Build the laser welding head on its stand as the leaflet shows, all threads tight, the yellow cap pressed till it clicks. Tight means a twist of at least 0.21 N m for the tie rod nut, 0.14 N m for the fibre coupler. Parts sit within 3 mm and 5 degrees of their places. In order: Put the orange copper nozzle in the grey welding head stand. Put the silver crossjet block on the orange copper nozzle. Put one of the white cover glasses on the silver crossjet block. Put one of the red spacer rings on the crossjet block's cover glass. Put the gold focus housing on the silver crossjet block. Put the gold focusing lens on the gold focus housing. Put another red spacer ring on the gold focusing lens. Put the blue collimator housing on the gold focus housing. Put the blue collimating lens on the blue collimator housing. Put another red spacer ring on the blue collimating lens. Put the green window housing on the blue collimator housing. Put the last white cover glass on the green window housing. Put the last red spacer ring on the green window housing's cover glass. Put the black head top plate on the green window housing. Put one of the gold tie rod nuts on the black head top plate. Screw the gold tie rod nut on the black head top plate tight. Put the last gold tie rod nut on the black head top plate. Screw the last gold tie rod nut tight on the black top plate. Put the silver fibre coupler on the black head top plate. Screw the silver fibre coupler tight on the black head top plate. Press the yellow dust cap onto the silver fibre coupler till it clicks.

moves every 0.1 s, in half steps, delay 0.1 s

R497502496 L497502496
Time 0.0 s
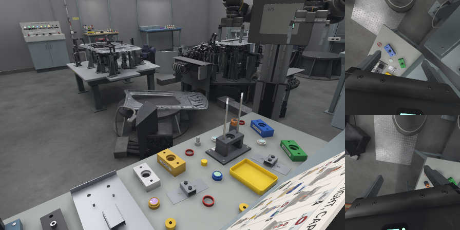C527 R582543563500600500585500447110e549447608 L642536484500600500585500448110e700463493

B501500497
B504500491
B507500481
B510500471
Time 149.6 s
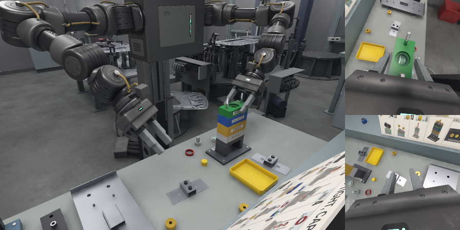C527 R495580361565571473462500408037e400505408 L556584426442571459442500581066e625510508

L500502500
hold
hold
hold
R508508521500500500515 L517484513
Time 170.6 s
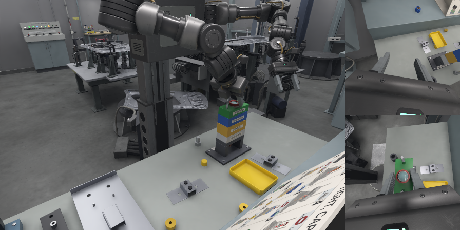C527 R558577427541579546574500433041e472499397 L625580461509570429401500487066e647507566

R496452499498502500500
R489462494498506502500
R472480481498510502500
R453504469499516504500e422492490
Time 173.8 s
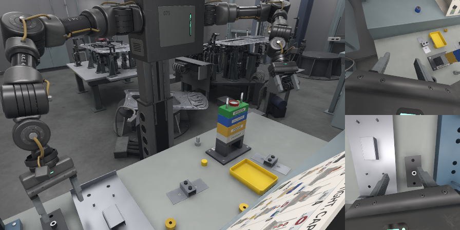C527 R426617342520596481429501430076e399514409 L625580461509570429401500487066e647507566

R481506490500510502500
R494502499
hold
hold
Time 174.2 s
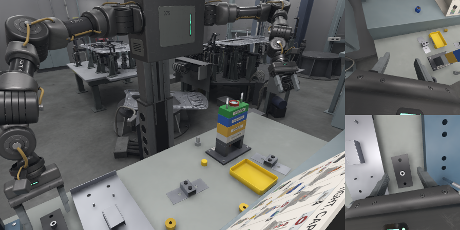C527 R420619339517597480424500436076e402516407 L626580461509570429401500487066e647507566

hold
hold
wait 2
R503498505
hold
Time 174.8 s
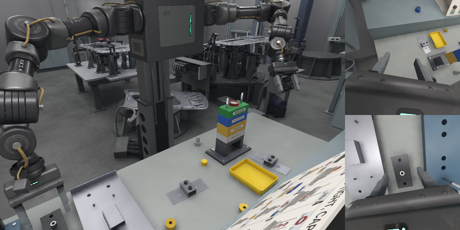C527 R420619339517597480424500436076e402515407 L625580461509570429401500487066e647507566

hold
hold
R507516505
R509532504500502500500
R509540504
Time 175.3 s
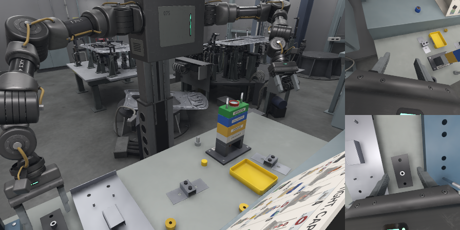C527 R420621339517597480423500436076e403517407 L625580461509570429401500487066e647507566

R507538503500502500500
R503534504
R501528506
R501518506
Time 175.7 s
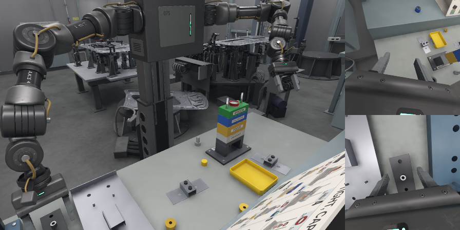C527 R421628338517597480423500437076e406521406 L626580461509570429401500487066e647507566

R501506506
hold
hold
hold
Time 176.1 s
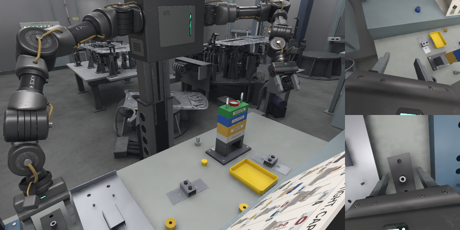C527 R421630339517597480423500436076e407523405 L625580461509570429401500487066e647507566

R501500504500500500466
hold
hold
R503498505
hold
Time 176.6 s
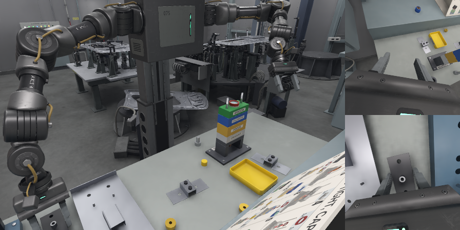C527 R421630339517597480423500436052e407523405 L625580461509570429401500487066e647507566

hold
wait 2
R503482505
R506466507
R515454511498496500500
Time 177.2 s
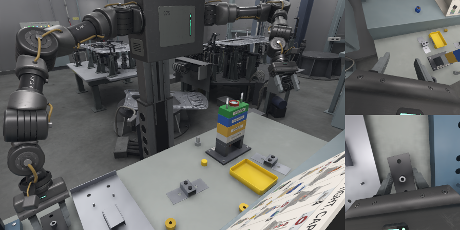C527 R421630339517597480423500436052e406522406 L625580461509570429401500487066e647507566

R524452519500492502500
R526460519500492502500
R524474515500494500500
R513490512
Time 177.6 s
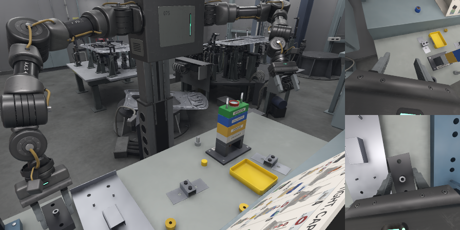C527 R424621341517597480426499433052e402516407 L625580461509570429401500487066e647507566

R505496505
R503498504
R503498504500498500500
hold
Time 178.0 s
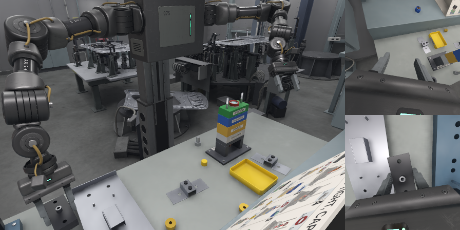C527 R426620342517597481427500432052e401515407 L625580461509570429401500487066e647507566

R503496505500500500500
R506494507
R517484513500496500500
R533470522500490500500
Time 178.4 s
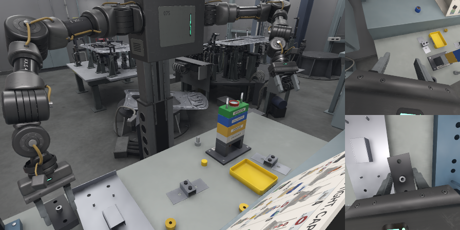C527 R426619342518597481427500432052e401515407 L625580461509570429401500487066e647507566

R554452536500482500500
R569438545500478500500
R576428552502476500500
R577426553502474500500
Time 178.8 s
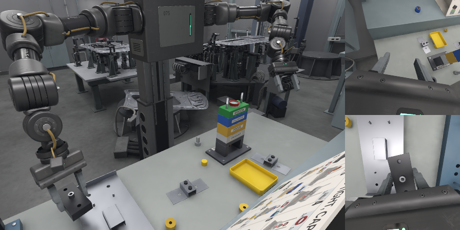C527 R435610348520596482435499424052e398511409 L625580461509570429401500487066e647507566

R578426553502472500500
R580426551502474500500
R582426550502474500500e511472494
R583424554500472500500
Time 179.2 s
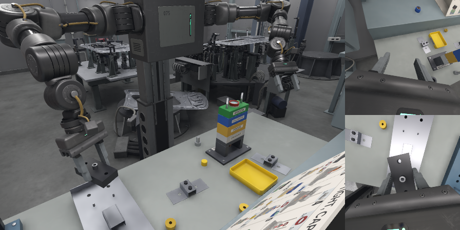C527 R451595358523597487451500413052e397506410 L625580461509570429401500487066e647507566

R581426557500472500500
R581428557502474502500
R583428554502472500500
R587430553502472500500
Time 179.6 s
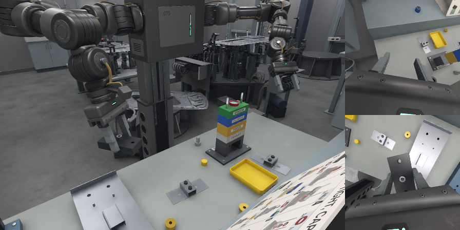C527 R469578370525597492471499404052e404497406 L625580461509570429401500487066e647507566

R591436555502472500500e543466483
R598442557500472500500e552460483
R599450561500470500500
R597458564500470500500
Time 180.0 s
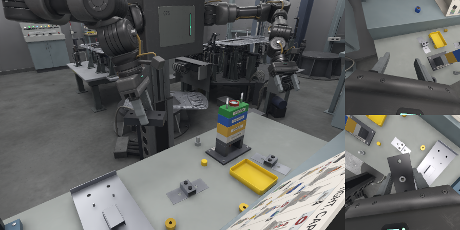C527 R485566380526597497489500401052e413491403 L625580461509570429401500487066e647507566

R597466564502472500500
R597476564502472500500
R599486563500472500500
R601496565500472500500e574488491
